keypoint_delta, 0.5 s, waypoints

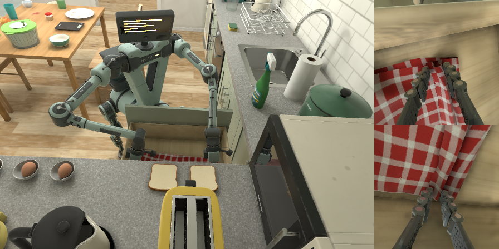R -209 1005 645, -20 97 -16, 1 -16 -99, 18. L 201 1004 642, 14 91 -39, -3 -39 -92, 30. Camera 1686, 4 70 71, 100 -6 0

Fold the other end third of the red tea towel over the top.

R502498489496501486498486464 L496497483505489487506496484
